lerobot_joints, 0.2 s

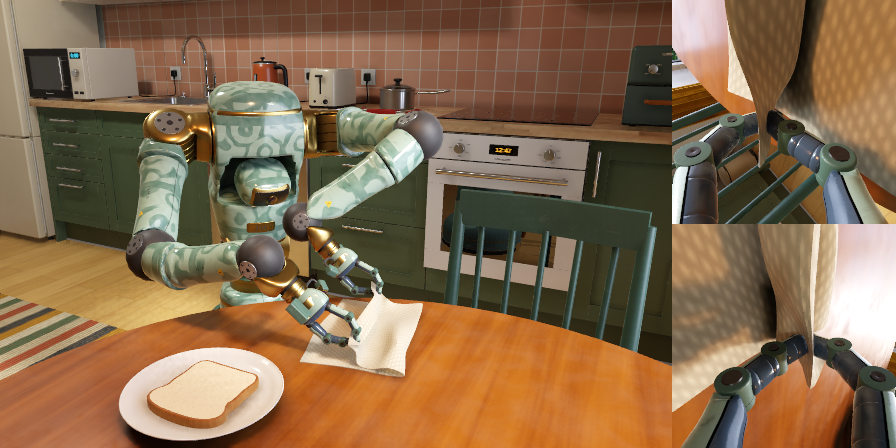R joints 58 14 -45 79 56 -59 -17, 551 40 28, 42 62 -66, 37 55 75, 0, tips 0 7 94, 0 13 95. L joints 109 20 -126 118 62 -100 158, 400 136 27, 41 60 -69, -38 -57 -73, 0, tips 0 -6 94, 0 -11 95. Torso joints 240. Camera 1219 -195 417, -91 29 -29, 31 95 0
{"right_j1.pos": 57.7, "right_j2.pos": 14.5, "right_j3.pos": -45.4, "right_j4.pos": 78.7, "right_j5.pos": 55.7, "right_j6.pos": -58.7, "right_j7.pos": -17.2, "right_grip.pos": 0, "right_thumb_x.pos": 0.0, "right_thumb_y.pos": 6.8, "right_thumb_z.pos": 94.2, "right_index_x.pos": 0.0, "right_index_y.pos": 13.1, "right_index_z.pos": 95.4, "left_j1.pos": 108.5, "left_j2.pos": 19.9, "left_j3.pos": -125.6, "left_j4.pos": 117.8, "left_j5.pos": 62.4, "left_j6.pos": -100.5, "left_j7.pos": 157.5, "left_grip.pos": 0, "left_thumb_x.pos": 0.0, "left_thumb_y.pos": -5.6, "left_thumb_z.pos": 94.5, "left_index_x.pos": 0.0, "left_index_y.pos": -11.0, "left_index_z.pos": 94.8, "t1.pos": 240.0}

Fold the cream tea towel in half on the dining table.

{"right_j1.pos": 56.5, "right_j2.pos": 15.4, "right_j3.pos": -45.1, "right_j4.pos": 79.8, "right_j5.pos": 55.9, "right_j6.pos": -57.9, "right_j7.pos": -17.6, "right_grip.pos": 0, "right_thumb_x.pos": 0.0, "right_thumb_y.pos": 28.2, "right_thumb_z.pos": 71.8, "right_index_x.pos": 0.0, "right_index_y.pos": -22.7, "right_index_z.pos": 66.2, "left_j1.pos": 107.2, "left_j2.pos": 17.7, "left_j3.pos": -125.7, "left_j4.pos": 117.4, "left_j5.pos": 62.2, "left_j6.pos": -102.2, "left_j7.pos": 159.6, "left_grip.pos": 0, "left_thumb_x.pos": 0.0, "left_thumb_y.pos": -28.5, "left_thumb_z.pos": 71.7, "left_index_x.pos": 0.0, "left_index_y.pos": 23.1, "left_index_z.pos": 65.2, "t1.pos": 240.0}
